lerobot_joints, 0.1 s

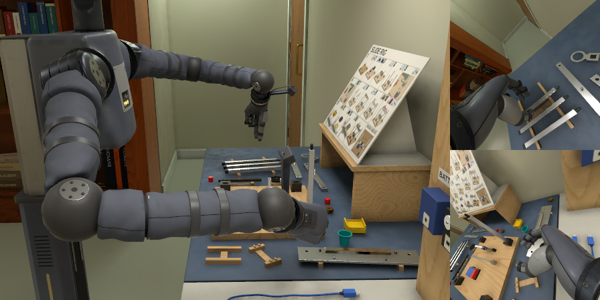R joints 20 62 -29 91 116 -48 18, 520 -273 943, -16 87 -47, 97 4 -24, 36, tips 15 22 124, 24 72 125, 6 73 125, -10 40 66, -21 39 60. L joints 71 54 -79 100 58 -112 131, 500 363 940, -8 -9 -99, 2 -100 9, 28, tips 15 -26 124, 24 -69 126, 6 -68 125, -10 -40 66, -21 -39 60. Torso joints 730. Base. Camera 362 -1112 1362, 1 95 -30, 100 -2 -2
{"right_j1.pos": 20.4, "right_j2.pos": 62.3, "right_j3.pos": -29.3, "right_j4.pos": 91.3, "right_j5.pos": 115.7, "right_j6.pos": -48.0, "right_j7.pos": 17.5, "right_grip.pos": 37, "right_thumb_x.pos": 15.2, "right_thumb_y.pos": 21.6, "right_thumb_z.pos": 124.3, "right_index_x.pos": 23.6, "right_index_y.pos": 72.1, "right_index_z.pos": 125.3, "right_middle_x.pos": 6.5, "right_middle_y.pos": 72.7, "right_middle_z.pos": 125.4, "right_ring_x.pos": -9.7, "right_ring_y.pos": 40.4, "right_ring_z.pos": 66.0, "right_little_x.pos": -21.0, "right_little_y.pos": 38.6, "right_little_z.pos": 59.9, "left_j1.pos": 70.6, "left_j2.pos": 54.0, "left_j3.pos": -79.0, "left_j4.pos": 99.6, "left_j5.pos": 57.8, "left_j6.pos": -112.4, "left_j7.pos": 130.5, "left_grip.pos": 29, "left_thumb_x.pos": 14.9, "left_thumb_y.pos": -25.7, "left_thumb_z.pos": 124.3, "left_index_x.pos": 23.7, "left_index_y.pos": -69.1, "left_index_z.pos": 125.6, "left_middle_x.pos": 6.3, "left_middle_y.pos": -68.4, "left_middle_z.pos": 125.2, "left_ring_x.pos": -9.9, "left_ring_y.pos": -40.0, "left_ring_z.pos": 65.8, "left_little_x.pos": -21.4, "left_little_y.pos": -38.9, "left_little_z.pos": 59.6, "t1.pos": 729.6, "forward.pos": 0.0, "left.pos": 0.0, "turn_left.pos": 0.0}

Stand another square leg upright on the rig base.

{"right_j1.pos": 20.2, "right_j2.pos": 62.0, "right_j3.pos": -29.3, "right_j4.pos": 90.8, "right_j5.pos": 115.7, "right_j6.pos": -48.0, "right_j7.pos": 16.9, "right_grip.pos": 37, "right_thumb_x.pos": 15.4, "right_thumb_y.pos": 21.7, "right_thumb_z.pos": 124.3, "right_index_x.pos": 23.6, "right_index_y.pos": 72.2, "right_index_z.pos": 125.3, "right_middle_x.pos": 6.4, "right_middle_y.pos": 72.0, "right_middle_z.pos": 125.4, "right_ring_x.pos": -9.7, "right_ring_y.pos": 40.9, "right_ring_z.pos": 65.3, "right_little_x.pos": -20.8, "right_little_y.pos": 38.6, "right_little_z.pos": 60.0, "left_j1.pos": 72.3, "left_j2.pos": 51.7, "left_j3.pos": -85.5, "left_j4.pos": 94.1, "left_j5.pos": 59.4, "left_j6.pos": -113.1, "left_j7.pos": 132.7, "left_grip.pos": 29, "left_thumb_x.pos": 15.0, "left_thumb_y.pos": -24.9, "left_thumb_z.pos": 124.1, "left_index_x.pos": 23.9, "left_index_y.pos": -67.6, "left_index_z.pos": 125.2, "left_middle_x.pos": 6.3, "left_middle_y.pos": -67.4, "left_middle_z.pos": 125.2, "left_ring_x.pos": -10.0, "left_ring_y.pos": -40.0, "left_ring_z.pos": 65.6, "left_little_x.pos": -21.8, "left_little_y.pos": -38.9, "left_little_z.pos": 59.3, "t1.pos": 733.7, "forward.pos": 0.0, "left.pos": 0.0, "turn_left.pos": 0.0}
